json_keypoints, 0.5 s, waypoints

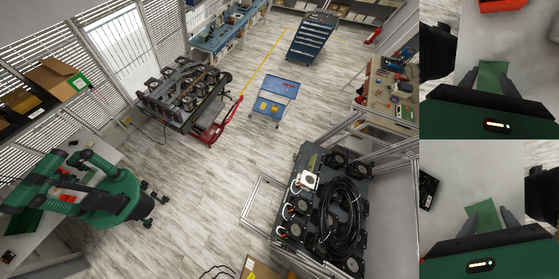R 402 -68 920, 1 0 -100, -100 -5 -1, 59. L 395 77 919, 1 0 -100, 100 4 1, 58. Base. Camera -977 -395 2426, 27 -40 -88, -85 -53 -2
{"right": {"points": [401.1, -68.0, 1039.7, 441.4, -65.9, 920.1, 362.5, -69.7, 919.4]}, "left": {"points": [394.5, 76.9, 1039.0, 434.4, 79.0, 919.3, 356.2, 75.5, 918.7]}, "base": [0.0, 0.0, 0.000]}

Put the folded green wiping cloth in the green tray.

{"right": {"points": [447.7, -66.4, 1070.9, 487.4, -64.3, 950.9, 408.5, -68.1, 950.8]}, "left": {"points": [442.2, 79.7, 1070.3, 481.3, 81.6, 950.3, 403.1, 78.3, 950.3]}, "base": [-0.1, 0.1, 0.000]}
